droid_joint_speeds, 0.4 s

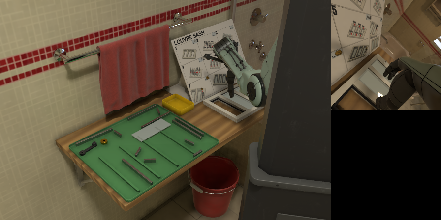R joints -23 20 74 -35 -80 60, 651 129 73, -6 -8 -99, 81 -59 0, 66, tips 20 13 149, 31 99 150, 8 99 150, -13 48 80. Torso joints 760. Base. Camera -695 205 832, 82 15 -55, 18 -98 0

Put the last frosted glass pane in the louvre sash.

[0.05, -0.23, 0.39, 0.17, 0.11, -0.13, 0.42, 0.000, 0.000, 0.000, 0.000, 0.000, 0.000, 0.000, 0.000, 0.000, 0.000, 0.000, 0.000, 0.000, 0.000, 0.000, 0.000]
